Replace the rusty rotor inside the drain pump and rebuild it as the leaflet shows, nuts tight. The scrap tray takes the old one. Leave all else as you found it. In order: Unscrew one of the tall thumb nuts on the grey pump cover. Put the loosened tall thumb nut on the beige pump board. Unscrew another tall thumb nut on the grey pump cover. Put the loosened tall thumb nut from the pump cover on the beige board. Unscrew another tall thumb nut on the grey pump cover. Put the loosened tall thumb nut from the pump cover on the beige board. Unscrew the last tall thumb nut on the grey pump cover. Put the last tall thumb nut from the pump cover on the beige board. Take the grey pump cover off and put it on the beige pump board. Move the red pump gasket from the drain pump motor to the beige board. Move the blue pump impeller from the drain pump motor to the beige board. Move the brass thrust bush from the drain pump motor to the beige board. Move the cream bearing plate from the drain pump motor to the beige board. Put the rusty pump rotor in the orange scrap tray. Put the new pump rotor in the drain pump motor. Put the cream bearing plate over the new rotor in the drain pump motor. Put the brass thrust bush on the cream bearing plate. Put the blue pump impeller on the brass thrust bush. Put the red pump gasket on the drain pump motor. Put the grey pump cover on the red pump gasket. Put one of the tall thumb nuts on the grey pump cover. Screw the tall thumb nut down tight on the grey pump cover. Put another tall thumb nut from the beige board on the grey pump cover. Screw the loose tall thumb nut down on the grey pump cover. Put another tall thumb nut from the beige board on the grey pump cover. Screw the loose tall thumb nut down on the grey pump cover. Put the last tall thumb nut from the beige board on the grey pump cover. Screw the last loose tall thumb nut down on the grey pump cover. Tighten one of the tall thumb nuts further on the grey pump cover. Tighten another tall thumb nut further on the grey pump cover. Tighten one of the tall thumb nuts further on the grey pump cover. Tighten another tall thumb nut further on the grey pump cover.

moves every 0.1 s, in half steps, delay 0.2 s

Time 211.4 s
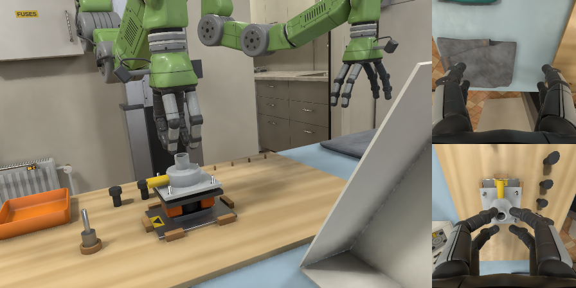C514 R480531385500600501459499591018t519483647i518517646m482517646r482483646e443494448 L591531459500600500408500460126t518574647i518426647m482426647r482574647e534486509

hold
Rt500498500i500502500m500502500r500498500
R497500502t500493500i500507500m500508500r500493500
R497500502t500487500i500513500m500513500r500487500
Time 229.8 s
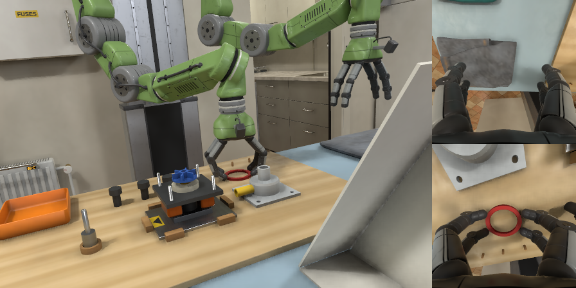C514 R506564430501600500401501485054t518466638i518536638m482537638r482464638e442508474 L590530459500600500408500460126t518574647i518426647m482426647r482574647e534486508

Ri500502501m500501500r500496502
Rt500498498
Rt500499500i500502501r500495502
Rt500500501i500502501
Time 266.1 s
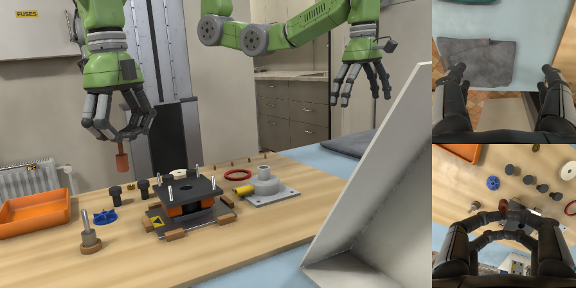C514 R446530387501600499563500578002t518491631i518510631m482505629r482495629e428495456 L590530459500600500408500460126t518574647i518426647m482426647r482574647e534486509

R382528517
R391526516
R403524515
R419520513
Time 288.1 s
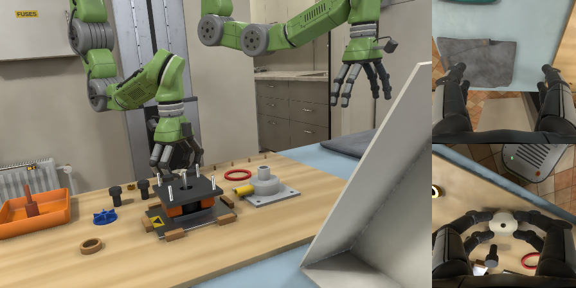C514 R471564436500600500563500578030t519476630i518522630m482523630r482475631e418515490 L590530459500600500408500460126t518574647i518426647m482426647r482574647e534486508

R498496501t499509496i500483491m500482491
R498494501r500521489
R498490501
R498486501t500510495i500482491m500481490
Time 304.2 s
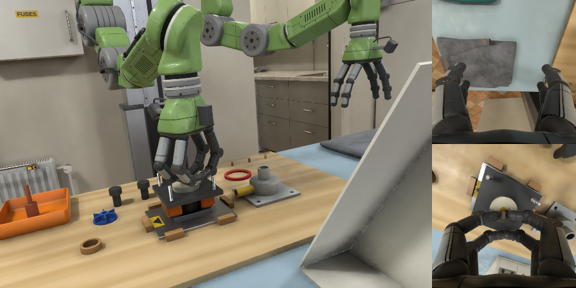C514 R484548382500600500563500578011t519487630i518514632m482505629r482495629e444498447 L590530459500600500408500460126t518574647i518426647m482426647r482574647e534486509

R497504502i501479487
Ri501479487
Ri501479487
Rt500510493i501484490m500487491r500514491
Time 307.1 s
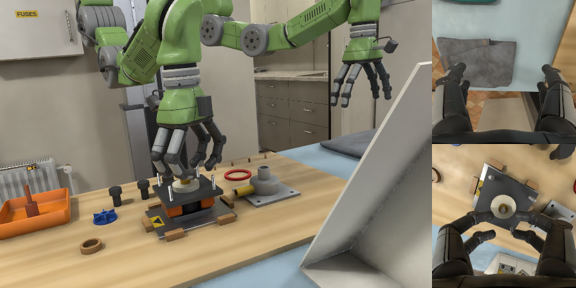C514 R484541382500600500563500578029t519477630i518523630m482522630r482478631e444496446 L590531459500600500408500460126t518574647i518426647m482426647r482574647e534486509

R498492501
hold
hold
R480494502500506500500t500499500i500501500m500501500r500499500
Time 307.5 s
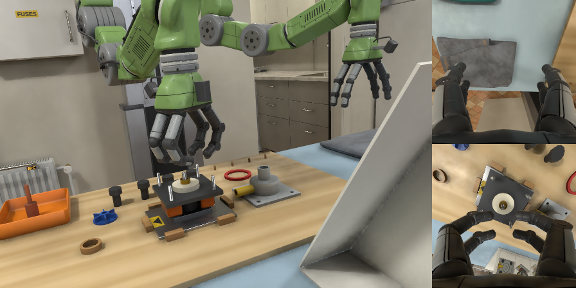C514 R484539382500600500563500578029t519477630i518523630m482522630r482478631e445495446 L590531459500600500408500460126t518574647i518426647m482426647r482574647e534486509

R456488504498514501500
R430492505500522500500
R409500506500528500500m500501500r500499500
R394512506501532502500
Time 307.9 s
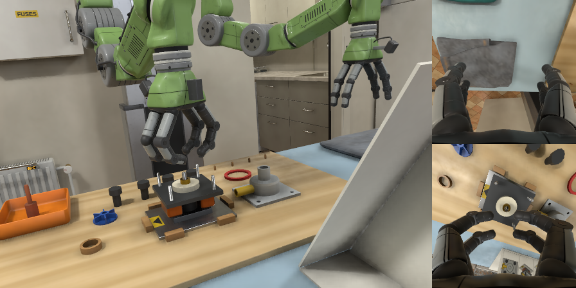C514 R476537383500600500570500571031t519477630i518523630m482523630r482477631e440497448 L591531459500600500408500460126t518574647i518426647m482426647r482574647e534486509

R391524506501534502500
R407542504500530500500
R427556505501524502500
R442554504501518502500
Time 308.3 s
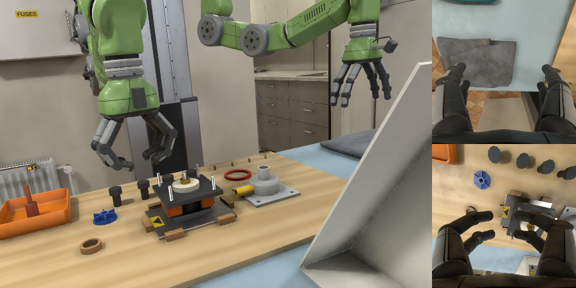C514 R454543384500600500585500553031t519476630i518524630m482524630r482476631e430503453 L590530459500600500408500460126t518574647i518426647m482426647r482574647e534486509

R453544504500514500500
R466532504498512501500
R476522505498508501500
R487512502
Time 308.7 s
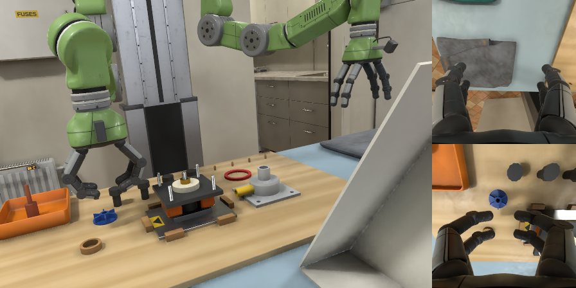C514 R444552384500600500590500543031t519476630i518524630m482524630r482476631e425507457 L590531459500600500408500460126t518574647i518426647m482426647r482574647e534486509

R496502501
R498498501500500500500
hold
R500500503
R500514503
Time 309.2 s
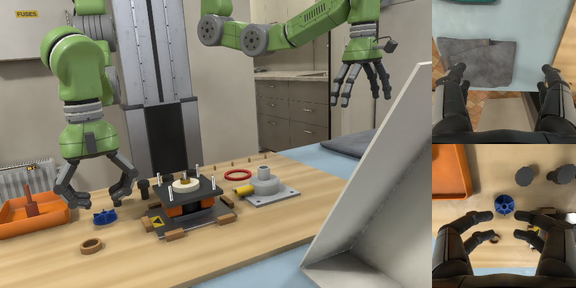C514 R442555384500600500591500541031t519476630i518524630m482524630r482476631e425508458 L590530459500600500408500460126t518574647i518426647m482426647r482574647e534486509

R501528504
R500532503
R498528501
R500522503
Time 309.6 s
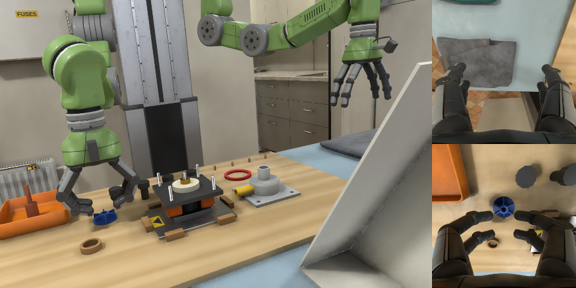C514 R442560384500600500591500541031t519476630i518524630m482524630r482476631e425509458 L590530459500600500408500460126t518574647i518426647m482426647r482574647e534486509

R500514503
R500510503
R498506501
hold
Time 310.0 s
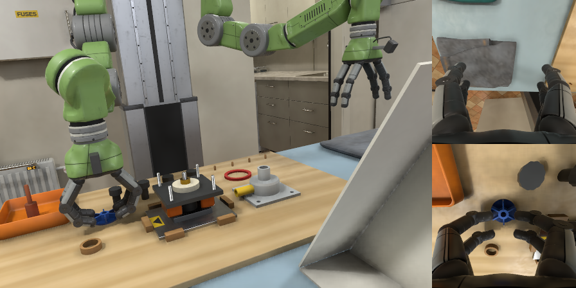C514 R443564384500600500591500541031t519476630i518524630m482524630r482476631e425509459 L590530459500600500408500460126t518574647i518426647m482426647r482574647e534486509

hold
Rt500503500i500497500m500497500r500503500
Rt500505500i500495500m500495500r500505500
Rr500505500
Rt500503500i500495500m500495500r500505500
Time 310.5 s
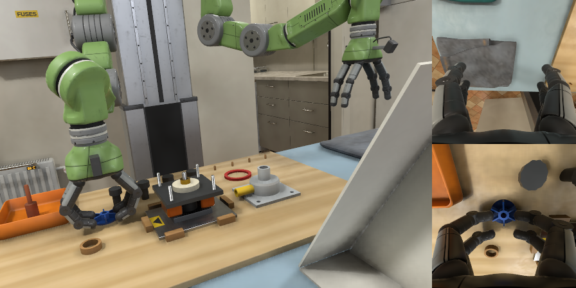C514 R443564384500600500591500541025t519480630i518521630m482521630r482479631e424509459 L590530459500600500408500460126t518574647i518426647m482426647r482574647e534486509

Rt500502500i500495500m500495500r500505500
Rt500502500i500495500m500495500r500505500
Rt500503500i500495500m500495500r500505500
Rt500503500i500495500m500495500r500505500
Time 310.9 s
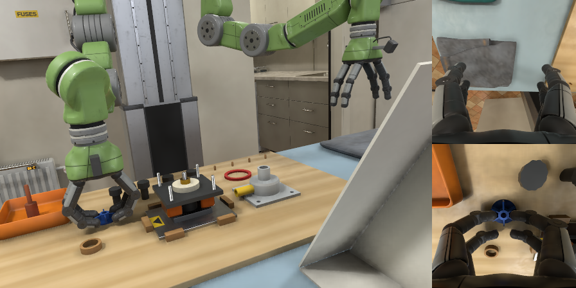C514 R443564384500600500591500541018t519482630i518516631m482516630r482484631e424509459 L590530459500600500408500460126t518574647i518426647m482426647r482574647e534486509

Rt500504500i500495500m500495500r500505500
Rt500499500i500499500m500495500r500505500
Rm500495500r500505500
Rm500495500r500505500
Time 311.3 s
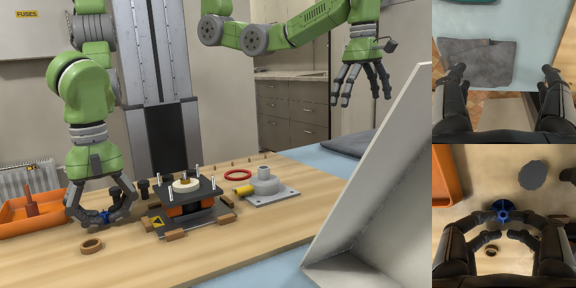C514 R443564384500600500591500541015t519483631i518515632m482510631r482490631e425509459 L590530459500600500408500460126t518574647i518426647m482426647r482574647e534486509

Rm500495500r500505500
Rt500505498i500494497m500497497r500504497
Rt500509496i500489494m500492494r500508494
Rt500511495i500485492m500489492r500512491
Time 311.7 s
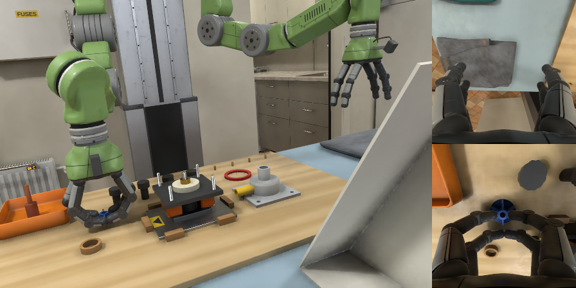C514 R443564384500600500591500541016t519483631i518514631m482507631r482494631e425509459 L590531459500600500408500460126t518574647i518426647m482426647r482574647e534486509

Rr500511493
R500500503
R500502503
Rt499510495i500484492
hold
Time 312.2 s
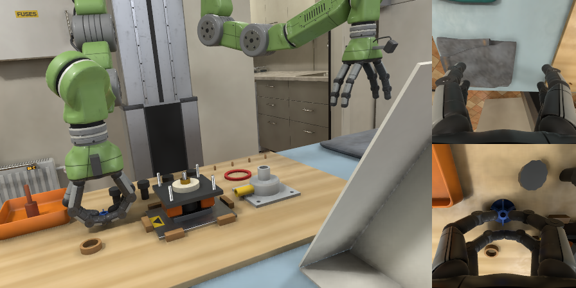C514 R443564384500600500591500541015t519484631i518514631m482506629r482495629e425509459 L590530459500600500408500460126t518574647i518426647m482426647r482574647e534486508

hold
R498500501
R498496501
R498490501
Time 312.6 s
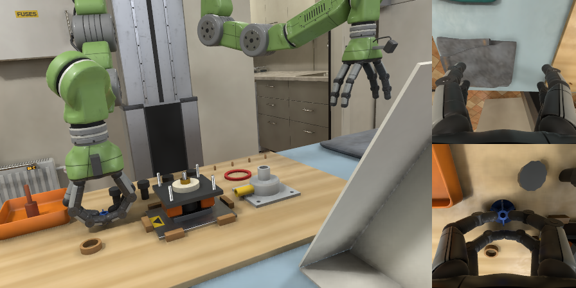C514 R443564385500600500591500541014t518484631i518514631m482506629r482495629e425509459 L590530459500600500408500460126t518574647i518426647m482426647r482574647e534486508

R500484500
R500480500
R501476502
R510468503
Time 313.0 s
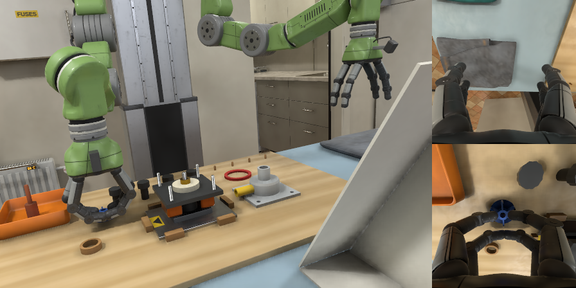C514 R443561384500600500591500541014t518484631i518514632m482506629r482495629e425509459 L590530459500600500408500460126t518574647i518426647m482426647r482574647e534486509

R522456499
R535440497
R548426495
R568424496
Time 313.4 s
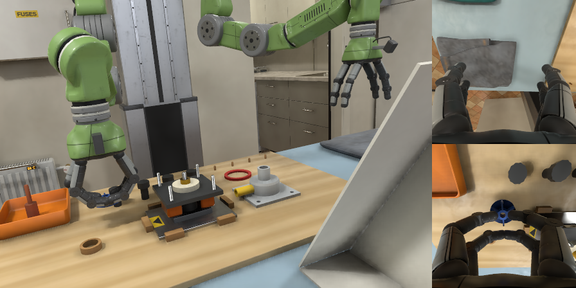C514 R447551384500600500591500541014t518484631i518514632m482506629r482495629e427507456 L590530459500600500408500460126t518574647i518426647m482426647r482574647e534486509

R584432494
R591456494
R590480495
R578494496
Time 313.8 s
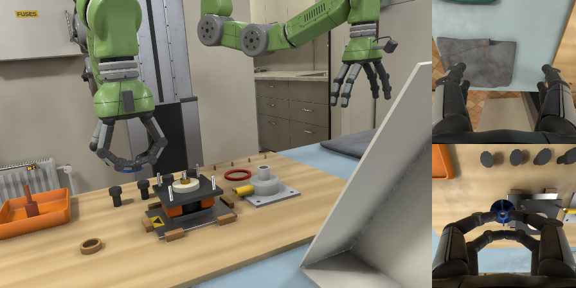C514 R465538383499600500591501541014t518484631i518514632m482506629r482495629e435500450 L590530459500600500408500460126t518574647i518426647m482426647r482574647e534486509

R564500496
R548504498
R533506498t501511494i499485491m500489494
R514510500i499485491
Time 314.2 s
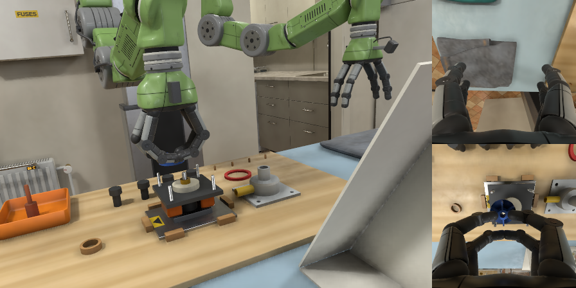C514 R480538381499600500591501541014t518484631i518514632m482506629r482495629e443496446 L591531459500600500408500460126t518574647i518426647m482426647r482574647e534486509

R501514502i499485491
R497510502i499485491
R497506502i499485491
Ri499485491
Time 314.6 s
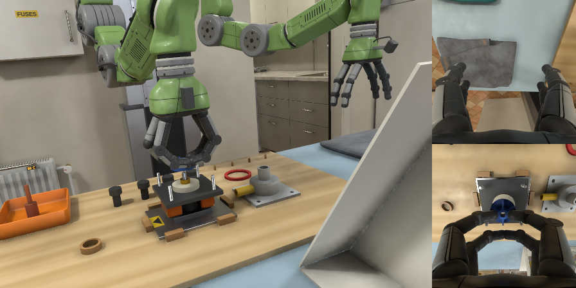C514 R482541381500600500591500541014t519484632i518514632m482505629r482495629e444497446 L590530459500600500408500460126t518574647i518426647m482426647r482574647e534486509

R498500501i499485491
Ri499485491
Ri499485491
Ri499485491
Ri499485491
R498502501i499485491
R500504503i499485491
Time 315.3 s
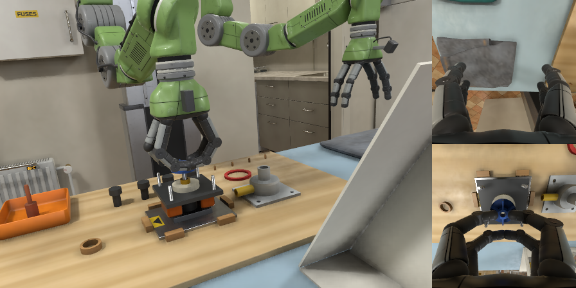C514 R482541381500600500591500541014t519484632i518514632m482505629r482495629e444497446 L590531459500600500408500460126t518574647i518426647m482426647r482574647e534486509

R500506503i499485491
R498508501i499485491
R497510502i499485491
R497510502i499485491
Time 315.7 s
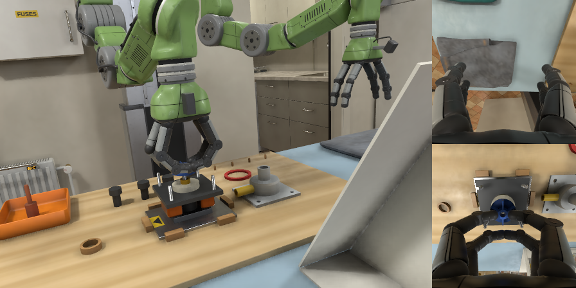C514 R483543381500600500591500541014t519484632i518514632m482505629r482495629e444497446 L591531459500600500408500460126t518574647i518426647m482426647r482574647e534486509

R498510501i499485491
R498508501i499485491
R497506502i499485491
R498504504i499485491
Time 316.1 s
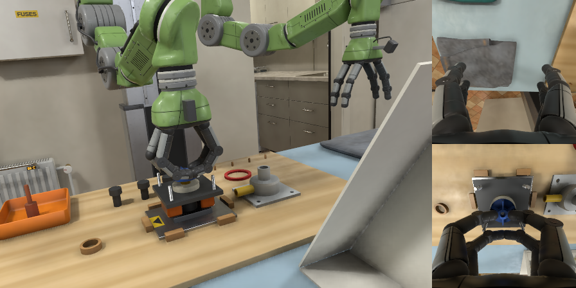C514 R483545381500600500591500541014t519484632i518514632m482505629r482495629e444498446 L590531459500600500408500460126t518574647i518426647m482426647r482574647e534486509

R498504504i499485491
Ri499485491
Ri499485491
Ri499485491
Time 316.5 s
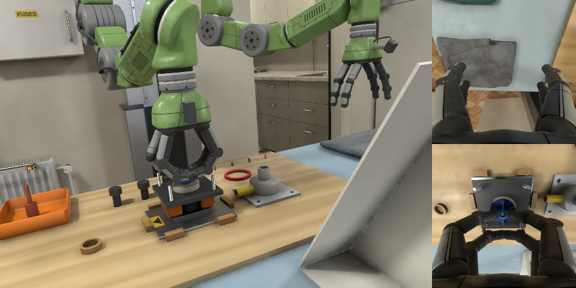C514 R483546381500600500591500541014t519484631i518514632m482505629r482495629e444498446 L590530459500600500408500460126t518574647i518426647m482426647r482574647e534486509

Ri499485491
R497504502t500508496i499488494m500492496r500508496
Rt500503499i500496499m500497499r500503499
Rt500499500i500501500m500501500r500499500
Rt500498500
Rt500497500i500502500m500502499r500498499
Rt500497500i500503500m500502499r500498499
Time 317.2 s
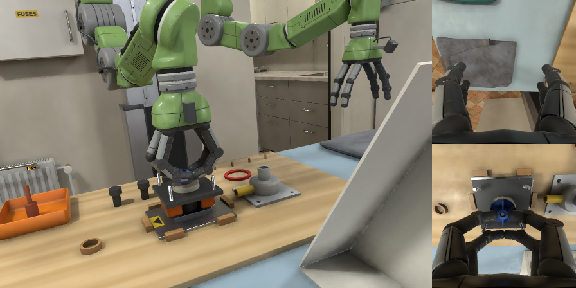C514 R483546381500600500591500541015t519483631i518514631m482507630r482493630e444498446 L590531459500600500408500460126t518574647i518426647m482426647r482574647e534486509

Rt500494500i500507500m500507500r500493500
Rt500490500i500513500m500515501r500485501
R498498501t500490499i500513499m500517501r500483501
Rt500496499i500507499m500513501
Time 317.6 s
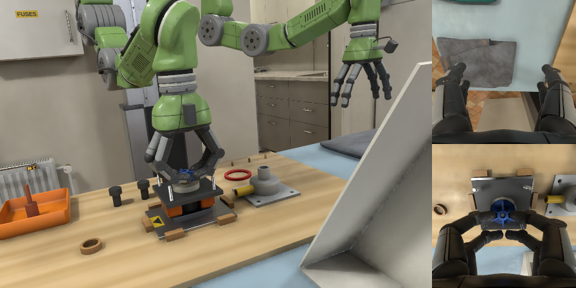C514 R483546381500600500591500541028t519477631i518521631m482513629r482487630e444498446 L591531459500600500408500460126t518574647i518426647m482426647r482574647e534486509

Ri500501499
Rt500502500
hold
R498496501
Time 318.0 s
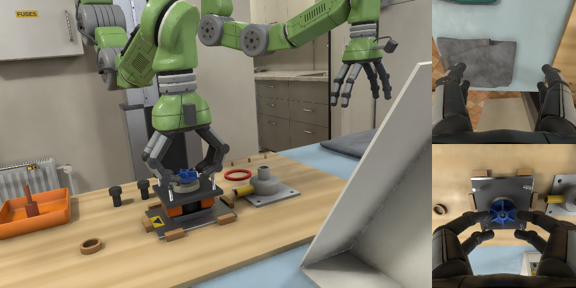C514 R483546381500600500591500541038t519473630i518527630m482526630r482474631e444498446 L590530459500600500408500460126t518574647i518426647m482426647r482574647e534486509

R497494502
R497490502
R498486501
R498476501
R498468501
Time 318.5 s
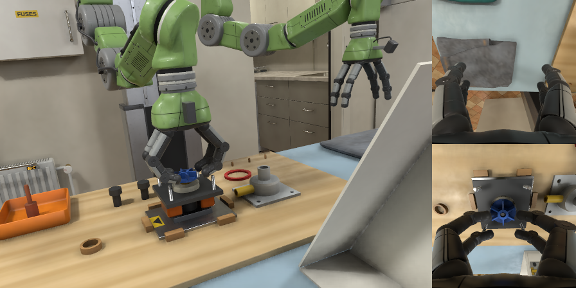C514 R483545381500600500591500541038t519473631i518527630m482526630r482474631e444498446 L590531459500600500408500460126t518574647i518426647m482426647r482574647e534486509

R500466503
R500468503
R497480502
R497492502
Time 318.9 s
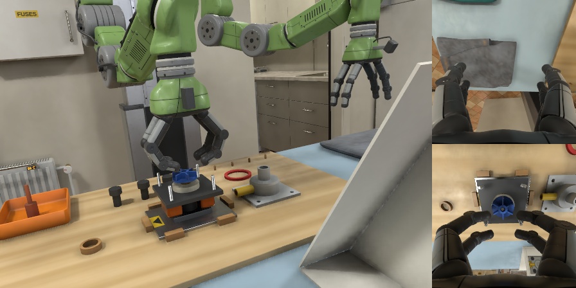C514 R483539381500600500591500541038t519473631i518527630m482526630r482474631e444496445 L590531459500600500408500460126t518574647i518426647m482426647r482574647e534486509

hold
hold
R506500518t499495500i500505500m500506500r500494500
R515500538t499491505i500511507m500512507r500489507
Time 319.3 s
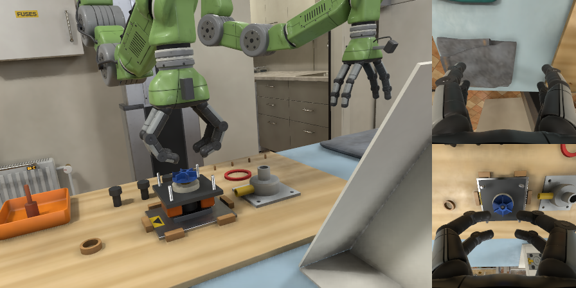C514 R483537381500600500591500541038t519473631i518527630m482526630r482474631e444495445 L590531459500600500408500460126t518574647i518426647m482426647r482574647e534486509

R526500560t500490508i500511509m500512509r500489509
R533498577
R540502591r500497503
R546510600
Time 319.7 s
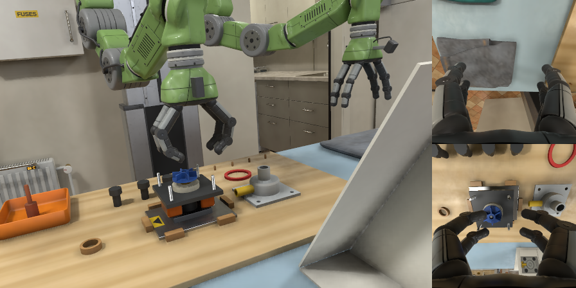C514 R488537393500600500591500541059t518463638i518538638m482538638r482462639e445499453 L590531459500600500408500460126t518574647i518426647m482426647r482574647e534486509

R545528598
R540544591
R534550579
R529546568t500499501
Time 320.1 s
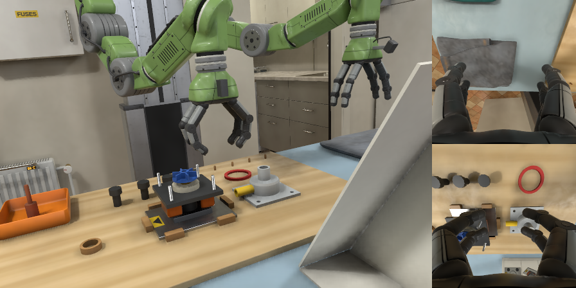C514 R498543414499600499591501541060t519463639i518538639m482539639r482462639e445505465 L591531459500600500408500460126t518574647i518426647m482426647r482574647e534486509

R523536557
R518528546t500499500
R513520535
R509516526
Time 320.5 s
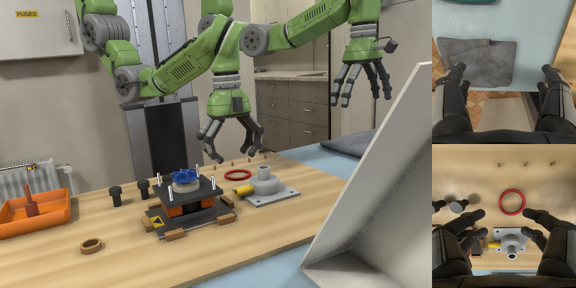C514 R504552427499600500591501541061t519462639i518538639m482539639r482462639e444509471 L591531459500600500408500460126t518574647i518426647m482426647r482574647e534486508

R503508515
hold
hold
hold
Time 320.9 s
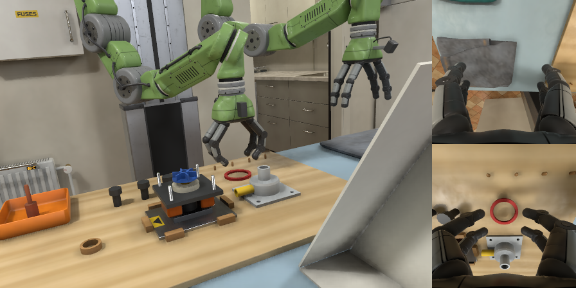C514 R506554431500600500591500541061t519461639i518538639m482539639r482462639e444510473 L591531459500600500408500460126t518574647i518426647m482426647r482574647e534486508

hold
hold
R496498501
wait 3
R498516501
R498532504
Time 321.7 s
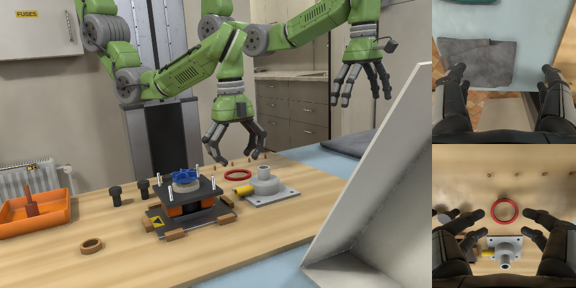C514 R506554431500600500591500541061t519461639i518538639m482539639r482462639e444510473 L591531459500600500408500460126t518574647i518426647m482426647r482574647e534486508

R498534504
R498528501
R498522501
R497516502
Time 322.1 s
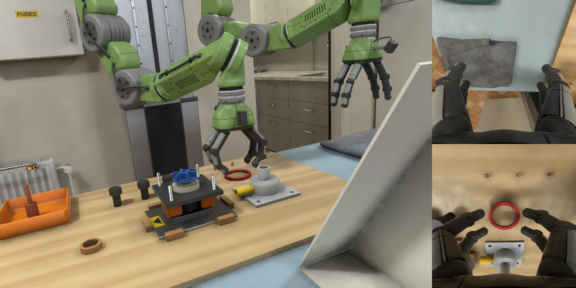C514 R506560431499600500591501541061t519461639i518538639m482539639r482462639e443511474 L591531459500600500408500460126t518574647i518426647m482426647r482574647e534486508

R498510501
R498508501
hold
hold
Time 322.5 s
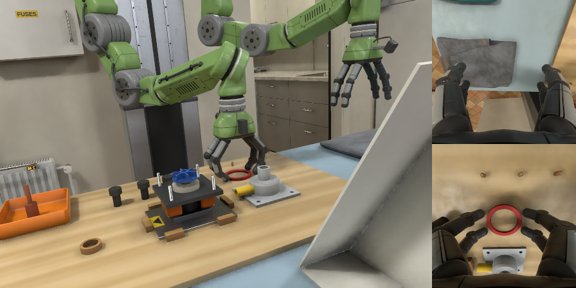C514 R506563431500600500591500541061t519461639i518538639m482538639r482461639e442511474 L590530459500600500408500460126t518574647i518426647m482426647r482574647e534486508

Ri500501500r500501500
hold
Rt500503498i500498496m500497496r500504496
Rt500506493i500495493m500495493r500506493
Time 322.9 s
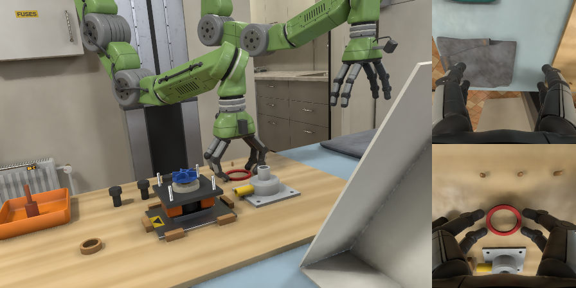C514 R506563431500600500591500541061t519461639i518538639m482538639r482461639e442511474 L590531459500600500408500460126t518574647i518426647m482426647r482574647e534486508

Rt500506494
Ri500495495m500495495r500505495
Ri500496498m500495498r500505498
Rt500501499i500496499
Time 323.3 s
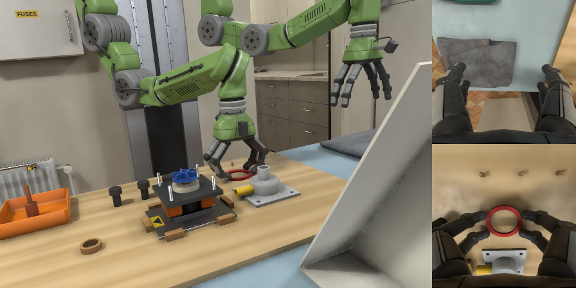C514 R506564431500600500591500541049t519467632i518532632m482533632r482468632e442511474 L591531459500600500408500460126t518574647i518426647m482426647r482574647e534486508

Rt500502499i500501500m500501500r500500499
Rt500503499i500501500r500500499
Rt500500501i500498499m500498499r500503499
R497498500t500503500i500491497m500492497r500508498
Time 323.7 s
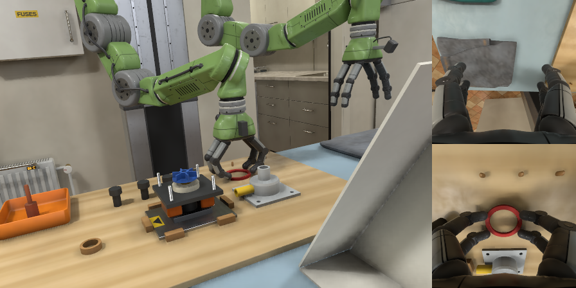C514 R506564431500600500591500541049t519468632i518533632m482532632r482468631e442511474 L591530459500600500408500460126t518574647i518426647m482426647r482574647e534486509

R497496500t500507499i500486495m500486495r500513496
R497492500t500508498i500486495m500486495r500514495
R498488501m500487496r500515495
R497486502
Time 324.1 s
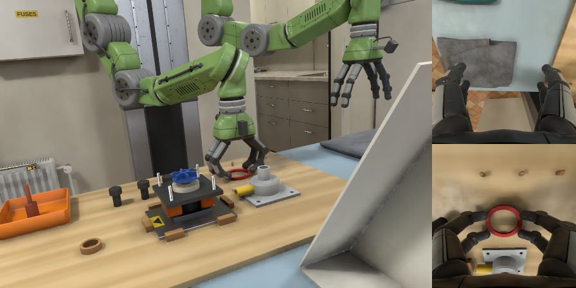C514 R506563431500600500591500541048t519468633i518532631m482531631r482468631e442511474 L591531459500600500408500460126t518574647i518426647m482426647r482574647e534486508

R497480502
R497474500
R493470490
R488464479
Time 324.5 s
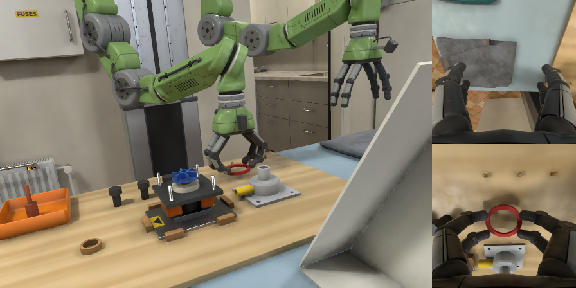C514 R506559431500600500591500541048t519468633i518532631m482530631r482468631e443511474 L591531459500600500408500460126t518574647i518426647m482426647r482574647e534486508

R476458463
R465450444
R457442430
R453436423
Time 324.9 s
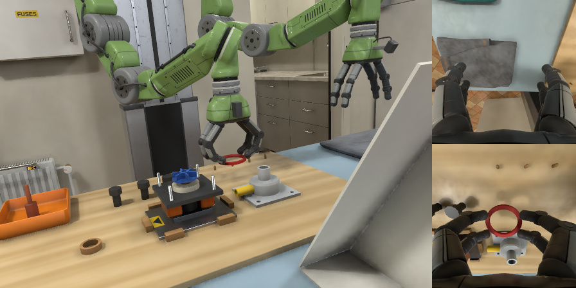C514 R501550423500600500591500541048t519468633i518532631m482530631r482468631e443509470 L591531459500600500408500460126t518574647i518426647m482426647r482574647e534486508

R451444417
R450456413
R453474416
R456490424
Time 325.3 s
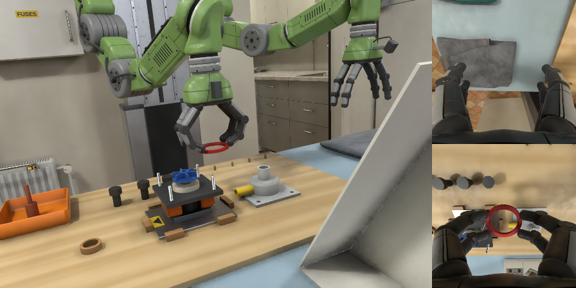C514 R491539404500600500591500541048t519468633i518532631m482531631r482468631e444502459 L591531459500600500408500460126t518574647i518426647m482426647r482574647e534486509

R460498437
R466500448
R475504461
R481508474t499509497i500486496m500488497
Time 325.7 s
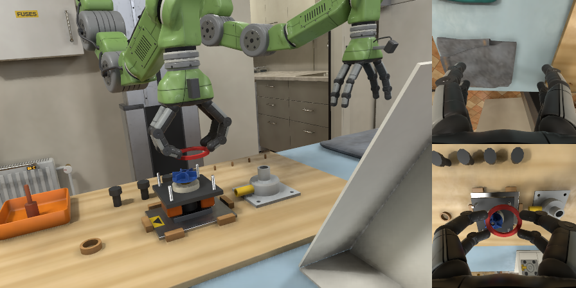C514 R482538388500600501591500541048t519468633i518532631m482531631r482468631e443499451 L590531459500600500408500460126t518574647i518426647m482426647r482574647e534486509

R488510486
R496512498
R498510501
R498506504
